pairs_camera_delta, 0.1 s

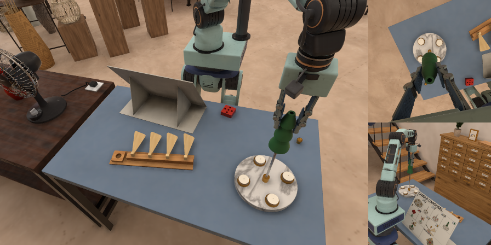R 272 1 566, 9 67 73, -91 -25 34, 35. Base. Camera 771, -9 -68 -73

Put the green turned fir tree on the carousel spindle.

position x=-1 y=+4 z=+4 grip=-13
